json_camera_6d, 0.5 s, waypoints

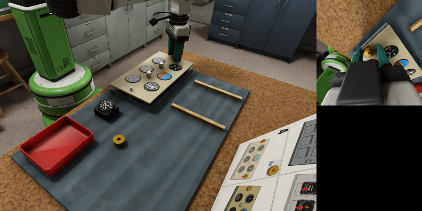R 63 -196 771, -4 74 67, 37 63 -68, 44. Camera 421, 4 -75 -66
{"arm": {"position": [0.063, -0.196, 0.771], "rotation": [0.930, -0.218, 0.295, 0.365, 0.633, -0.683], "gripper": 0.044}}

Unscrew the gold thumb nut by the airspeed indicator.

{"arm": {"position": [0.064, -0.196, 0.771], "rotation": [0.930, -0.217, 0.296, 0.365, 0.630, -0.686], "gripper": 0.027}}
